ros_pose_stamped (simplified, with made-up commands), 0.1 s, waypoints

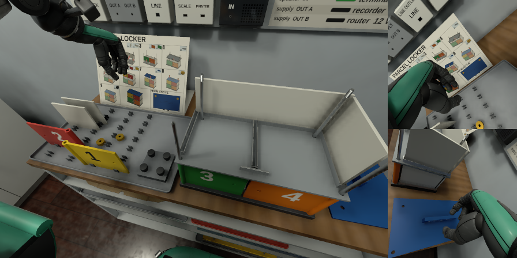R 448 -399 201, 0 0 -100, 50 87 0, 16, tips 15 25 125, 15 69 125, 6 43 74, -10 40 66, -21 39 59. L 496 350 255, 1 -1 -100, -100 7 -1, 17, tips 15 -31 124, 21 -63 125, 4 -63 126, -13 -63 122, -28 -66 110. Base. Head 15 40. Camera 143 23 479, 64 20 -74, 26 -96 -4
right_pose: {position: {x: 0.4481, y: -0.3994, z: 0.2010}, orientation: {x: 0.259, y: 0.966, z: 0.001, w: 0.000}}
right_gripper: {position: 0.0164}
right_thumb: {thumb_x: 0.0154, thumb_y: 0.0248, thumb_z: 0.1245}
right_index: {index_x: 0.0154, index_y: 0.0692, index_z: 0.1254}
right_middle: {middle_x: 0.0063, middle_y: 0.0431, middle_z: 0.0744}
right_ring: {ring_x: -0.0100, ring_y: 0.0402, ring_z: 0.0660}
right_little: {little_x: -0.0212, little_y: 0.0393, little_z: 0.0592}
left_pose: {position: {x: 0.4958, y: 0.3498, z: 0.2547}, orientation: {x: 0.681, y: -0.732, z: 0.006, w: 0.002}}
left_gripper: {position: 0.0172}
left_thumb: {thumb_x: 0.0154, thumb_y: -0.0307, thumb_z: 0.1241}
left_index: {index_x: 0.0206, index_y: -0.0628, index_z: 0.1255}
left_middle: {middle_x: 0.0041, middle_y: -0.0631, middle_z: 0.1257}
left_ring: {ring_x: -0.0125, ring_y: -0.0635, ring_z: 0.1216}
left_little: {little_x: -0.0278, little_y: -0.0662, little_z: 0.1096}
base: {forward: 0.0000, left: 0.0000, turn_left: 0.000}
head: {pan: 0.269, tilt: 0.698}

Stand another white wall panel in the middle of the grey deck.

right_pose: {position: {x: 0.4475, y: -0.3996, z: 0.2012}, orientation: {x: 0.261, y: 0.965, z: -0.001, w: 0.002}}
right_gripper: {position: 0.0169}
right_thumb: {thumb_x: 0.0153, thumb_y: 0.0249, thumb_z: 0.1245}
right_index: {index_x: 0.0159, index_y: 0.0688, index_z: 0.1252}
right_middle: {middle_x: 0.0063, middle_y: 0.0432, middle_z: 0.0746}
right_ring: {ring_x: -0.0101, ring_y: 0.0399, ring_z: 0.0662}
right_little: {little_x: -0.0216, little_y: 0.0388, little_z: 0.0586}
left_pose: {position: {x: 0.4955, y: 0.4046, z: 0.2403}, orientation: {x: 0.677, y: -0.736, z: 0.003, w: 0.000}}
left_gripper: {position: 0.0174}
left_thumb: {thumb_x: 0.0155, thumb_y: -0.0304, thumb_z: 0.1242}
left_index: {index_x: 0.0206, index_y: -0.0630, index_z: 0.1248}
left_ring: {ring_x: -0.0126, ring_y: -0.0634, ring_z: 0.1217}
left_little: {little_x: -0.0277, little_y: -0.0660, little_z: 0.1096}
base: {forward: 0.0001, left: -0.0001, turn_left: 0.000}
head: {pan: 0.262, tilt: 0.695}
